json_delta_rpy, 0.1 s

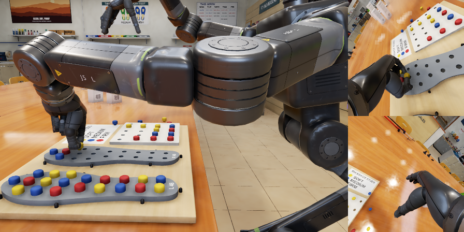R 582 -117 323, 0 0 -100, 100 0 0, 96, tips 15 -12 123, 21 106 124, 4 106 125, -13 107 122, -28 104 102. L 592 252 33, 0 0 -100, -22 98 0, 4, tips 18 -33 106, 18 -59 108, 6 -45 63, -10 -42 56, -22 -42 51. Camera 346 770 230, 6 -97 -22, -100 -6 1

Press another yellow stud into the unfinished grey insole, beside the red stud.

{"left": {"position": {"x": 0.2, "y": -0.2, "z": -1.4}, "grip": 0.00}}
